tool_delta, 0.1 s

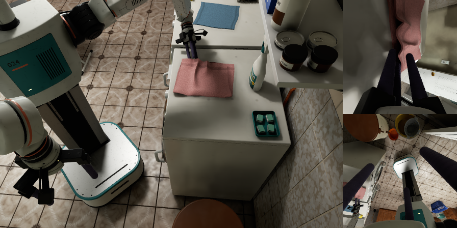R -292 578 226, -1 100 0, -44 0 -90, 116. L 69 909 1022, 15 51 -84, 11 -86 -50, 28. Camera 1789, -4 81 58, 100 5 0

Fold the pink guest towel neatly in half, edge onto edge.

R499499499 L503493489500500500500
